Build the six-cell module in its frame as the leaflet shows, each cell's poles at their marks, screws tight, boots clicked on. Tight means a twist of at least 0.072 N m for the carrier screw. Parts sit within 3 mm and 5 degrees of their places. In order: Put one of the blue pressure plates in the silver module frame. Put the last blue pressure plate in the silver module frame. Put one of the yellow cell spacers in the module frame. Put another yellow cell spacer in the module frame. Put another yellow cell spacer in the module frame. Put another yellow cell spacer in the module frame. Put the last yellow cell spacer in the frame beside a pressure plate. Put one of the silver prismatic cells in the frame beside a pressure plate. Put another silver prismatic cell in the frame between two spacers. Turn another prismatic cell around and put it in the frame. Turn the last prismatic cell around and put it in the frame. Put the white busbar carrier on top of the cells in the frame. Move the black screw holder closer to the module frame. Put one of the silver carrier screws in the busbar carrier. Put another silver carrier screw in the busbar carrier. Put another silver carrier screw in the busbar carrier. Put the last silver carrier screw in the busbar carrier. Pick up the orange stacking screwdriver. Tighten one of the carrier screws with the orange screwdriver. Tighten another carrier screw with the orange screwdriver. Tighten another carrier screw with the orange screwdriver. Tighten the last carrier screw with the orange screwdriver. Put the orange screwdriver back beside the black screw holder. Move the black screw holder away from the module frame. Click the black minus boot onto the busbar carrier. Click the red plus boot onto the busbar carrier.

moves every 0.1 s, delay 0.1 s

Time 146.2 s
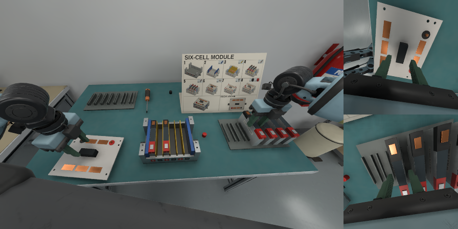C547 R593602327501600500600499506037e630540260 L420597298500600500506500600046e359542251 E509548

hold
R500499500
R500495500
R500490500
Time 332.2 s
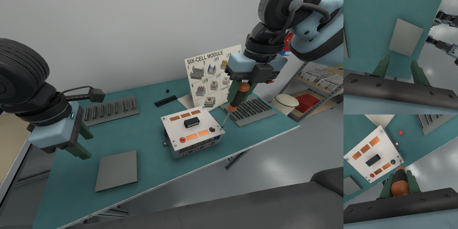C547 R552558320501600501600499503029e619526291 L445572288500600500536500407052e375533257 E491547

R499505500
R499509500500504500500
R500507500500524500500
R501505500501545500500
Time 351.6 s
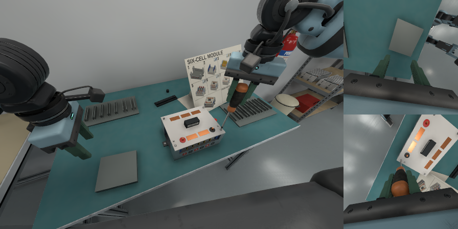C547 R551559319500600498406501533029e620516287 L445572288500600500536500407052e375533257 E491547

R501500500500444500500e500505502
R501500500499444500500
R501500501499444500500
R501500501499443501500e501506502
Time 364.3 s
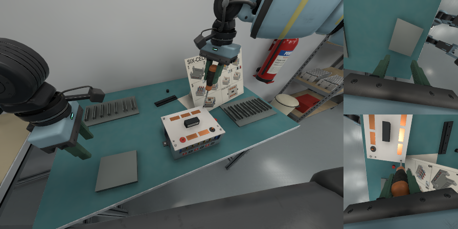C546 R539560351499600500441500580029e597509299 L445572288500600500536500407052e376533257 E491547

R500506502500552500500
R500506501500533500500
hold
hold
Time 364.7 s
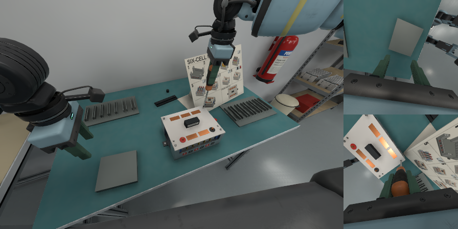C546 R539560351499600501506499600029e596506298 L445572288500600500536500407052e376533257 E491547

hold
R500500501
R500495501500496500500
R500494500500476500500
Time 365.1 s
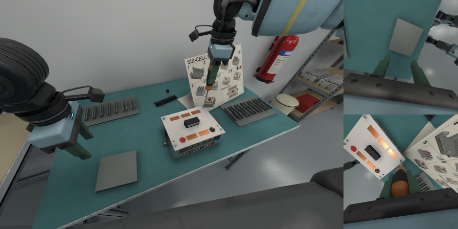C547 R539559351499600500505500600029e596506298 L445572288500600500536500407052e375533257 E491547

R500496499500455500500
R501500498500445500500
R501500499500444500500e503507502
R501500499500444500500
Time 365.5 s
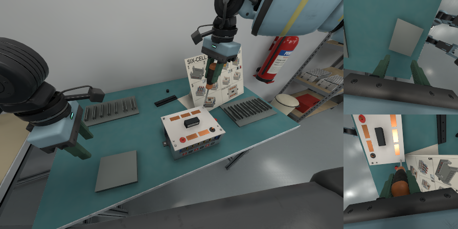C547 R539558351499600500443500582029e597509299 L445572288500600500536500407052e375533257 E491547

R500500499500444500500
R501500499500443500500e501505502
R501500500500443500500
R501500500500444500500
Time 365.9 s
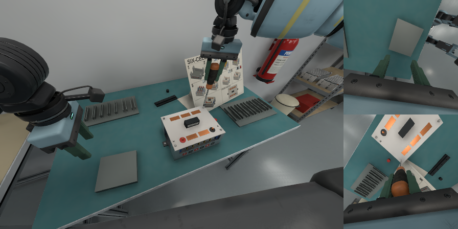C547 R540558350500600500401500511029e597511300 L445572288500600500536500407052e375533257 E491547

R501500501500443500500
R501500501500443500500e501506502
R501501500500444500500
R501500501500443500500
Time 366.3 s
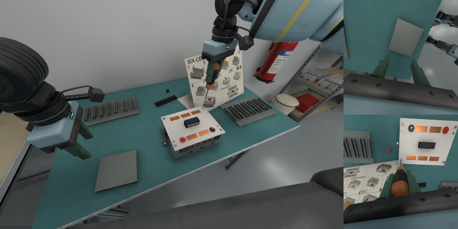C547 R540558351500600501436501424029e598515301 L445572288500600500536500407052e375533257 E491547

R501500501500443500500e501504501
R500500501500443500500
R500500501500443500500
R500500501500444500500
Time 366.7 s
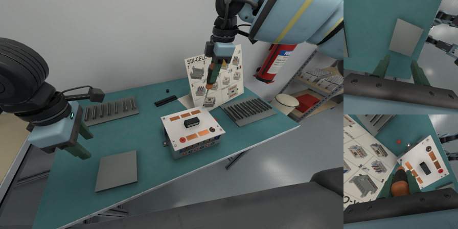C547 R540558351500600501506501400029e598517302 L445572288500600500536500407052e375533257 E491547

R500500501500443500500e499503502
R499500501500443499500
R498500501500443500500
R499500501499443500500
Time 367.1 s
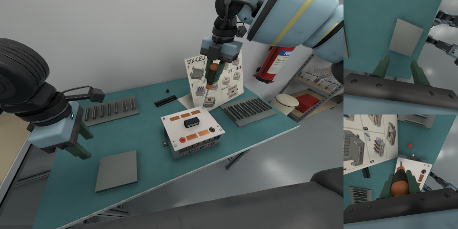C547 R540558352500600502580501440029e598519302 L445572288500600500536500407052e375533257 E491547

R500500500500448500500e500503501
R499500500500467500500
hold
hold
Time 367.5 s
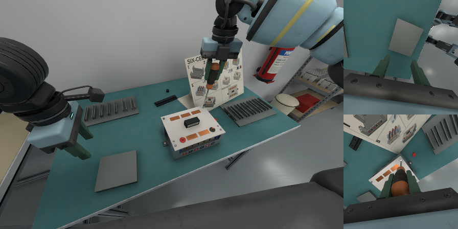C547 R540558352499600501600501497029e598521303 L445572288500600500536500407052e375533257 E491547

hold
R501506500500500500500
R501510500500504500500
R501507500500524500500
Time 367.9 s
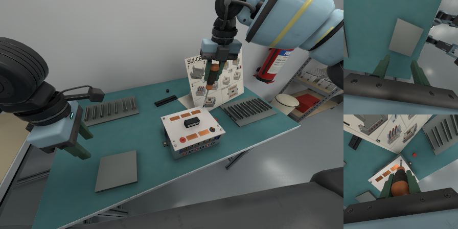C547 R540559352500600502600501495029e598521303 L445572288500600500536500407052e375533257 E491547

R501505500500545500500
R501505500500555500500e502497498
R501505500500557500500e501495498
R501505500500558500500e501495498
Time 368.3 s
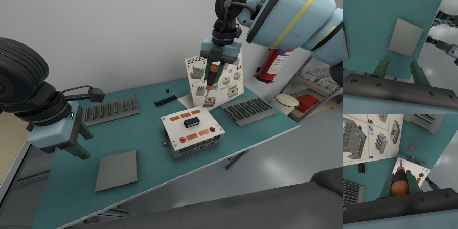C547 R540560352500600502576501435029e598520303 L445572288500600500536500407052e376533257 E491547

R501505500500557500500e500496499
R500505500500557500500e500497499
R500505500500558499500e500496498
R500505499500558499500
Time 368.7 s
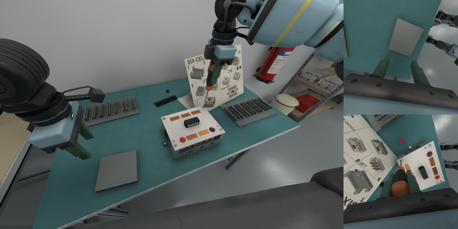C546 R540560351501600501500501400029e598518302 L445572288500600500536500407052e375533257 E491547

R500505499500558500500
R500505500500557500500
R499505500500557500500
R499505500500558499500e499494498
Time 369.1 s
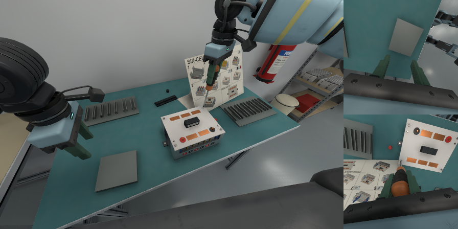C546 R540560351500600500424500435029e598516302 L445572288500600500536500407052e375533257 E491547

R499505500500557499500e499493498
R499505501500557499500e498493498
R499505501500557500500
R499505501500558500500
